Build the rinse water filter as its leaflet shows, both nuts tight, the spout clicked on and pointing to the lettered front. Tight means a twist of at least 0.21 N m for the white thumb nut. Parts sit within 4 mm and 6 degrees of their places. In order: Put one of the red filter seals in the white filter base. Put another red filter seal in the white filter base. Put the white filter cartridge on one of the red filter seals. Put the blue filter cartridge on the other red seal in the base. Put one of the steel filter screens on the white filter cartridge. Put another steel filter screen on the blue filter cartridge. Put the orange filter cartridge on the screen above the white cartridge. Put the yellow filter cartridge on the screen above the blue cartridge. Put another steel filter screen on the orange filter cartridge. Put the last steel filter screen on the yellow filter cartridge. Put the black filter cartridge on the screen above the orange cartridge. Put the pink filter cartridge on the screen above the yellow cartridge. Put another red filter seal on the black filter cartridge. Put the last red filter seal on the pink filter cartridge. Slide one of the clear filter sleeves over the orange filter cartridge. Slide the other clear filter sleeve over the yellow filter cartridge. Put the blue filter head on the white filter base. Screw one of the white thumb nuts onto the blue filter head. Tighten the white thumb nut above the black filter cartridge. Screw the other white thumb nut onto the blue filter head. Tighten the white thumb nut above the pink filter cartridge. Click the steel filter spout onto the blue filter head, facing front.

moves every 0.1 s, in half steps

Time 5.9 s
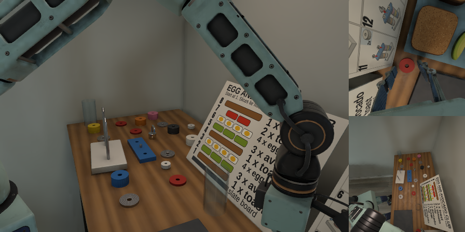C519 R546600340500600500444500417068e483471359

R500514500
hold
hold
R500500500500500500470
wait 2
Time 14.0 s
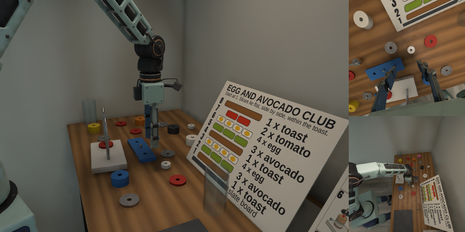C519 R484582444500600500531500405068e441457390

R576530418500502500500
R569544421
R557548430
R538540449
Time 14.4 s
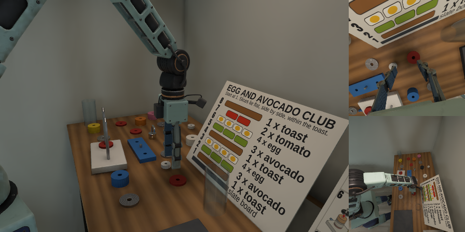C519 R500590427500600500530500405068e452459386

R522530466
R511516483
hold
hold
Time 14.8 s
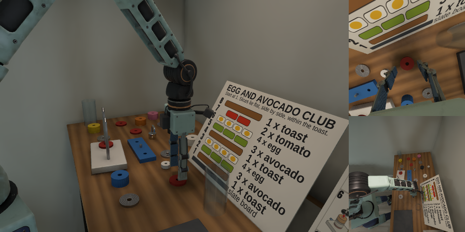C519 R503594423500600500530500405068e455460386

hold
R500518500
R500534500
R500536498
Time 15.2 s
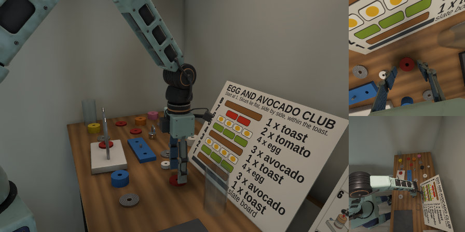C519 R503598423500600500530500405068e456462387

R502524500
R500514498
R500504500
hold
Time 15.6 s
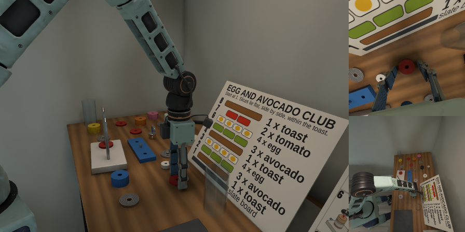C519 R503602422500600500530500405068e458464388

hold
R500500500500500500470
hold
hold
hold
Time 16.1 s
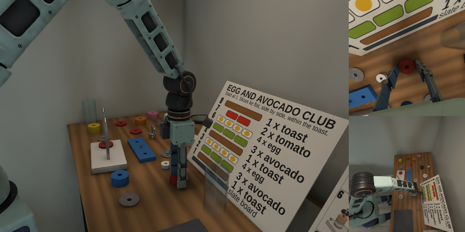C519 R503602422500600500530500405050e458464388

hold
hold
hold
hold
R490478505
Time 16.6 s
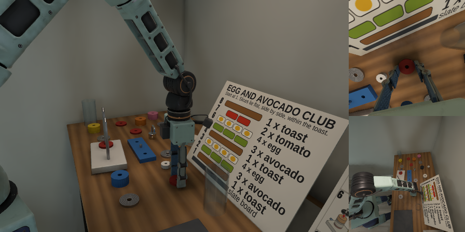C519 R503602422500600500530500405049e458464388

R477456510
R453436517
R432426527
R416418534
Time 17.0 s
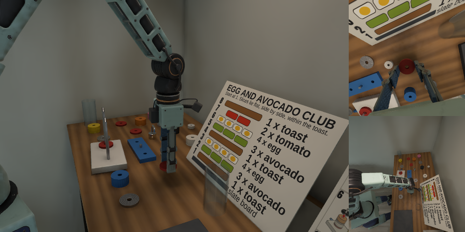C519 R496591425500600500530500405049e447456385

R408414537
R410416534
R410416534
R408416537
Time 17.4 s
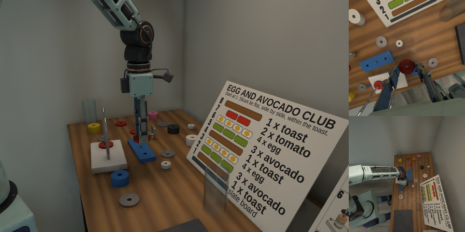C519 R473570434501600500530500405049e432446376

R407418539
R408436537
R412460534
R428482531
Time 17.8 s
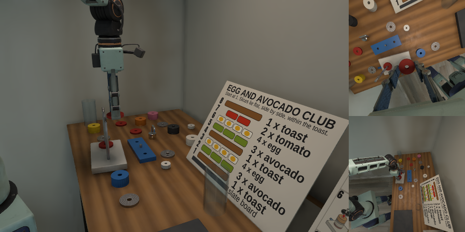C519 R455556441501600500530500405049e424443370

R449500520
R475506510
hold
hold
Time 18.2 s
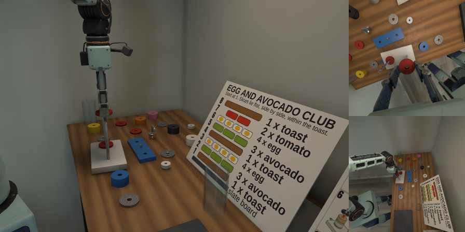C519 R446555444500600500530500405049e422443371

hold
hold
R502506500
R504514500
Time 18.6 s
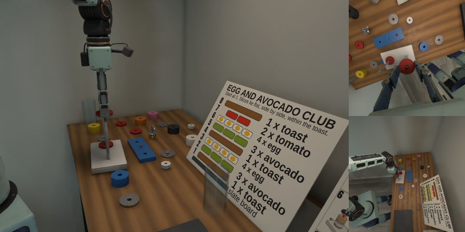C519 R446556444500600500530500405049e422443371

R502518500
R500518500
R500520500
R500526500
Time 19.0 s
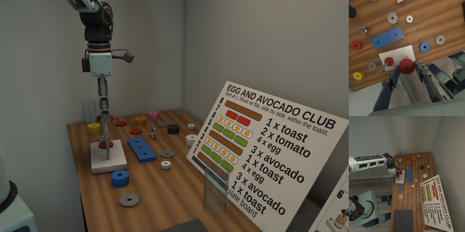C519 R446561444500600500530500405049e423444373

R500540500
R500554500
R500572500
R500586500
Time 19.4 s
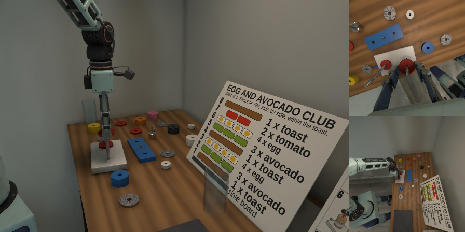C519 R446575444500600500530500405049e424447380

R500588500
R498582500
R498560500
R500542498
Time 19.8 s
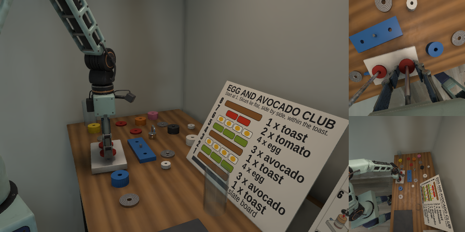C519 R446591445500600500530500405049e427453390

R500520498500500500500
hold
hold
hold
R500498500500500500518
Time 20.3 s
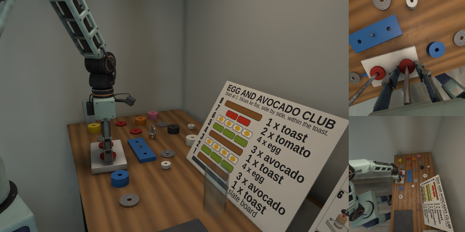C519 R446593444500600500530500405049e427454392

hold
R500500500
hold
hold
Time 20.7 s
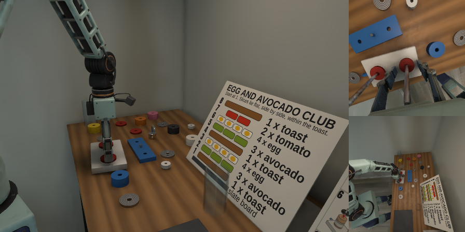C519 R446593444500600500530500405068e427454392

hold
R512484497
R525468490
R551462482
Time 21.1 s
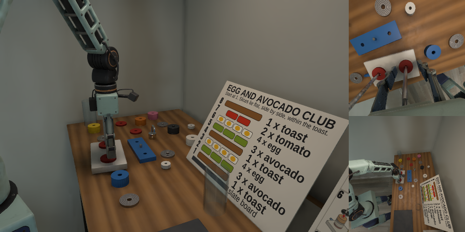C519 R450588443500600500530500405068e428453389

R572464473
R590468468
R602474463
R605484460
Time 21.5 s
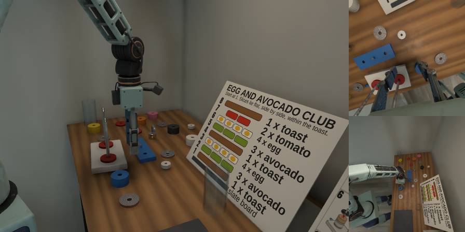C519 R471581436500600500530500405068e435450383

R610490462
R607496460
R608496462
R598496465
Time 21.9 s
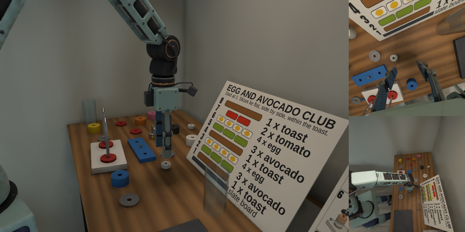C519 R495580427499600500530500405068e445453381

R584496470
R561498478
R541498485
R520498493
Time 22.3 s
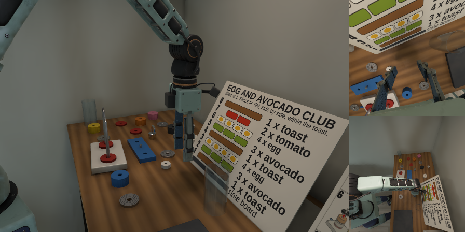C519 R507579423499600500530500405068e452455380

hold
hold
hold
B501502500
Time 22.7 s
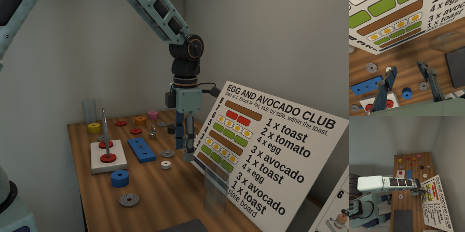C519 R507579423500600500530500405068e452455380

B501505500
B502508500
B504512500
B505515500
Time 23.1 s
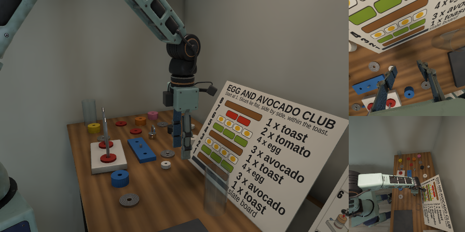C519 R505579426500600500530500405068e450455383

B506518500
R500500500 B506521500
B507524500
B508527500
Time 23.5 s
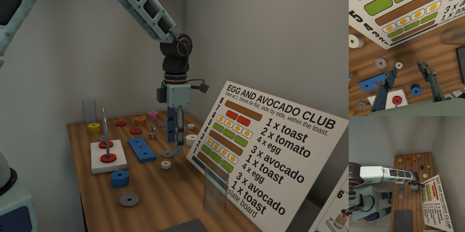C519 R500579435500600499530500405068e446455391

B509529500
B509531500
B510532500
B511535500
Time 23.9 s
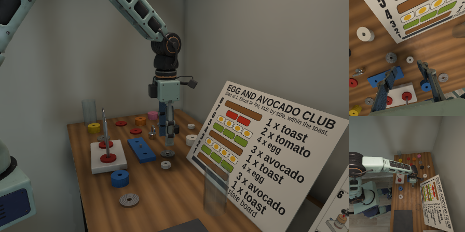C519 R493579448500600500530500405068e439455404

B511536500
B511537500
B511537500
B511538501
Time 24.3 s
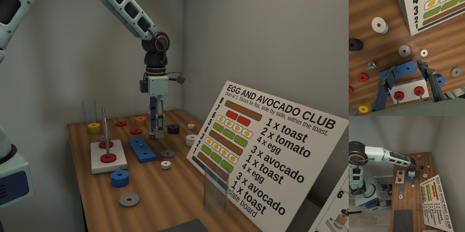C519 R484579463500600499530499405068e430455419

B512538501
B512538500
B511538500
B511537500
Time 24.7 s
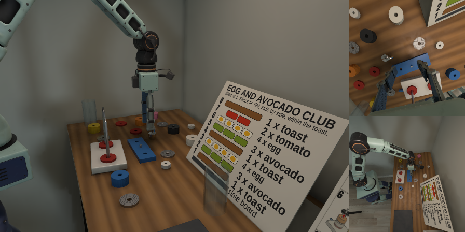C519 R475579479500600499530499405068e421455434

B511536500
B511534500
B510533500
B509531500
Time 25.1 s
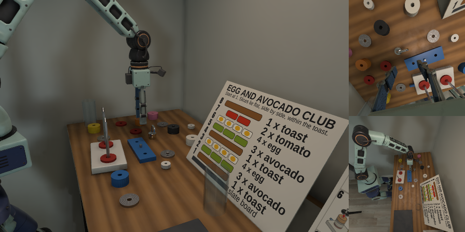C519 R468579492500600499530499405068e414455448

B509529500
B508527500
B507524500
B506522500
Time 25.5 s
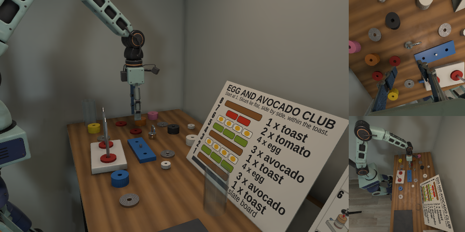C519 R461579503500600499530499405068e407455459

B506518500
B505515500
B504512500
B503509500
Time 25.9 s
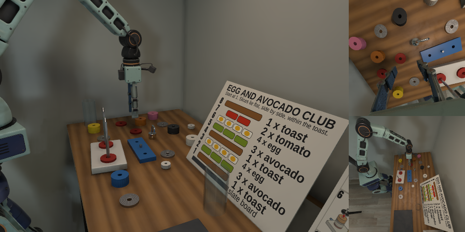C519 R458579508500600499530499405068e404455465

B502506500
hold
hold
hold
